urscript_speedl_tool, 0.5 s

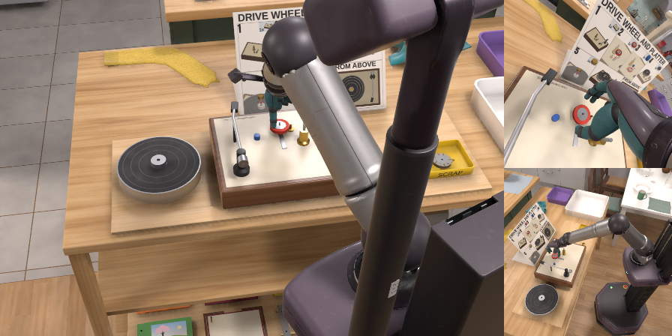R 55 970 1211, 0 100 0, 10 0 99, 59, tips 15 10 124, 24 84 125, 6 84 125, -10 41 62, -22 40 57. Base. Camera 1112, 0 69 72, 100 0 0

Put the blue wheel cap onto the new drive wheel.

speedl(in_tool([0.067, -0.047, 0.020, 0.00, 0.00, 0.00]), a=5)
rq_move(99)
set_thumb([0.000, 0.000, 0.000])
set_index([0.000, 0.000, 0.000])
set_middle([0.000, 0.000, 0.000])
set_ring([0.000, 0.000, 0.005])
set_little([0.002, -0.001, 0.003])
set_base([0.000, 0.000, 0.000])
